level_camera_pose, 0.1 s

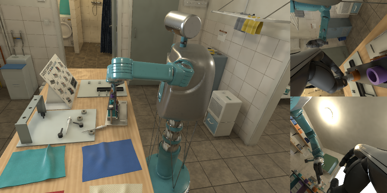R -21 536 1282, -51 37 -77, -21 -93 -31, 22, tips 17 21 106, 17 72 108, 6 44 74. L -170 565 1112, -51 67 54, -73 1 -69, 1, tips 15 -34 124, 16 -55 125, 7 -45 62. Base. Camera 740, 4 49 87, 100 -8 0
R495634570449537423479407469022t500500500i500500500m500500500 L458641528449567554427501431001t500500500i500500500m500500500 B500500500

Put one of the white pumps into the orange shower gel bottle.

L458643528449567554427501431000t501485495i502514495
